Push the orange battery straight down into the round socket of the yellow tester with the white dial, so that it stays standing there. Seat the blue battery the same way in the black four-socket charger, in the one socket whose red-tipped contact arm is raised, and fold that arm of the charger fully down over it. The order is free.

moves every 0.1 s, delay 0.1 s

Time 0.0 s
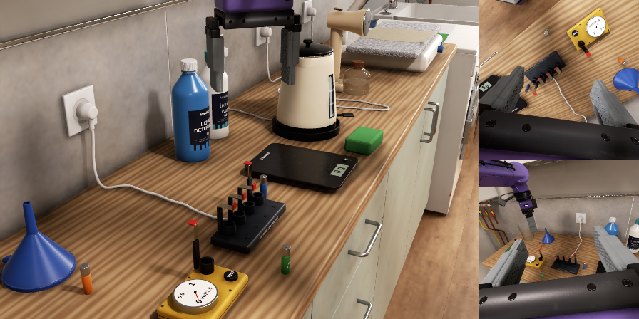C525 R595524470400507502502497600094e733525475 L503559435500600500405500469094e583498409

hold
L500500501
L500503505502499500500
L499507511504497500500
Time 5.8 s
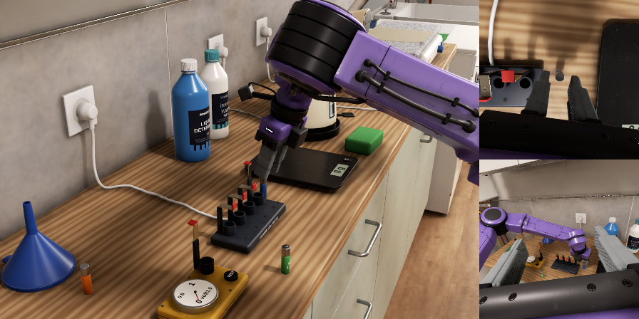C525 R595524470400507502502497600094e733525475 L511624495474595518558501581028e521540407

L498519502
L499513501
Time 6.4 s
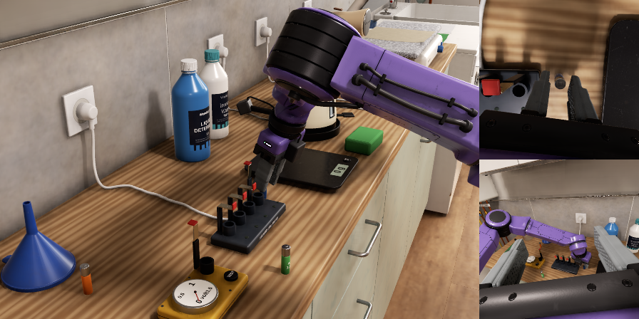C525 R595524470400507502502497600094e733525475 L511629495474595518558501581016e520542409

hold
hold
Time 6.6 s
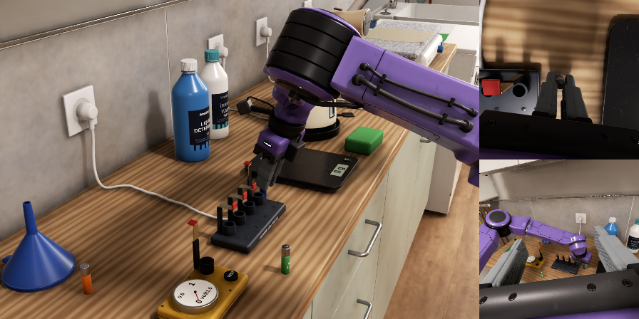C525 R595524470400507502502497600094e733525475 L511629495474595518558501581012e520542409

hold
hold
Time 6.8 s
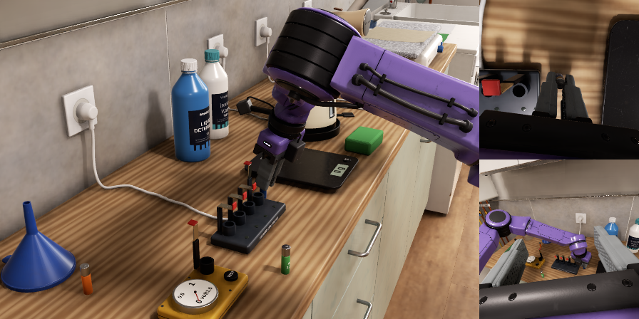C525 R595524470400507502502497600094e733525475 L511629495474595518558501581012e520542409

L503488500500499500500
L507476498500497500500
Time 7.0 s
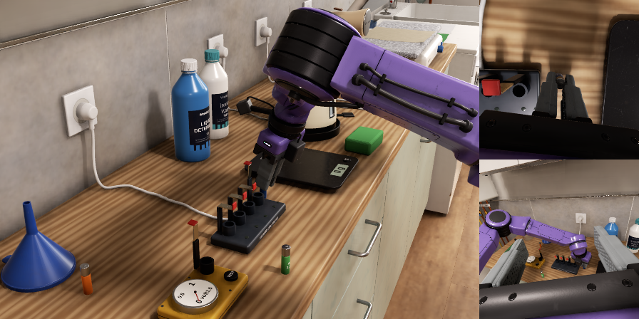C525 R595524470400507502502497600094e733525475 L511628495474595518558501581012e521542409

L514463489501494500500
L516459478500490500500
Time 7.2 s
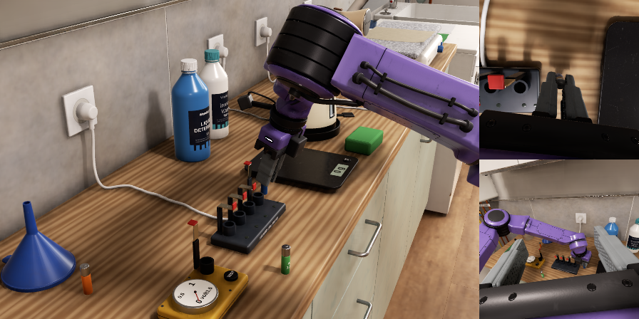C525 R594524471400507502502497600094e733525475 L512624495474595517557500582012e521540407

L506465469500488500500
L492477465499489499500
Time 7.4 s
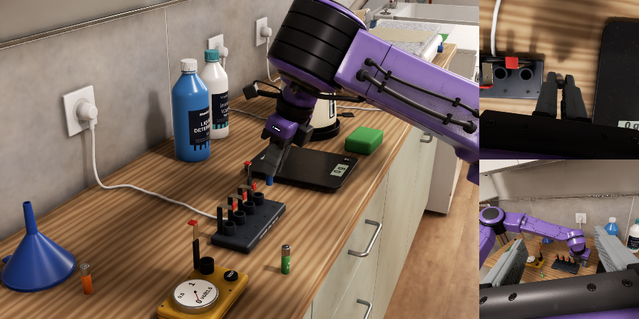C525 R595524470400507502502497600094e733525475 L515617491473595517552500586012e521537403

L483492468499492499500
L482504474
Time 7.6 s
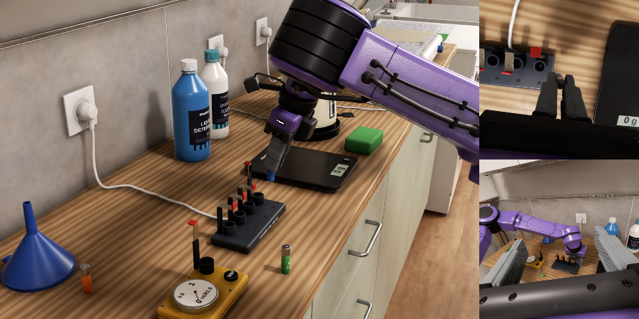C525 R595524470400507502502497600094e733525475 L513614485473595515547500588012e519537397

L488507483
L494505491
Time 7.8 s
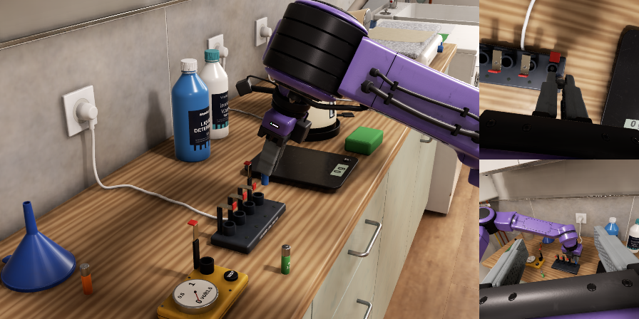C525 R594524470400507502502497600094e733525475 L510616482473595514546500589012e518539394

hold
hold
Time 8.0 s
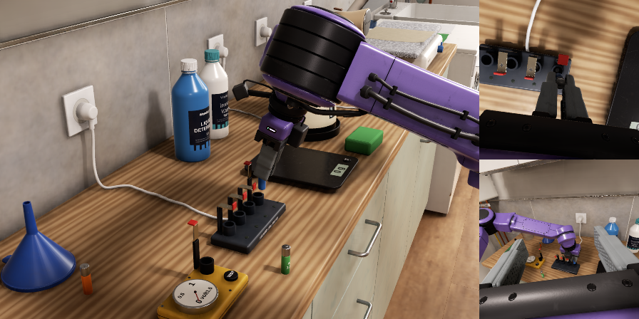C525 R595524470400507502502497600094e733525475 L510616481473595514546500589012e518539393

hold
hold
